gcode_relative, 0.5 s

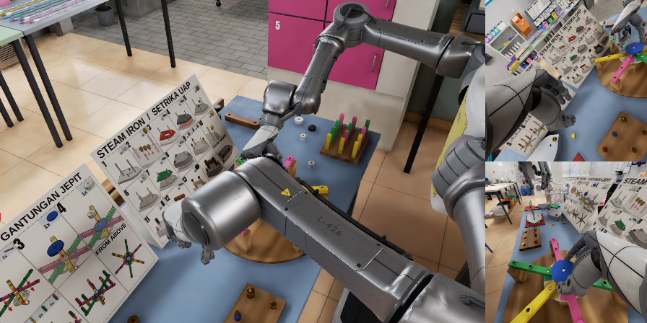R 502 206 116, -48 32 -82, 55 83 1, 33, tips 13 16 134, 17 81 135, 7 48 70, -11 45 63. L 483 533 244, 0 0 -100, -92 40 0, 32, tips 15 -27 134, 25 -75 135, 7 -75 135, -11 -44 71. Base. Camera 205 849 804, 38 -65 -66, -87 -48 -2

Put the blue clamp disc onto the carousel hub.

T1 G91 G1 X0.3 Y0.0 Z-9.3 A0.0 B0.0 C0.0 S17.2
T2 G91 G1 X0.0 Y0.0 Z0.0 A0.0 B0.0 C0.0 S32.1
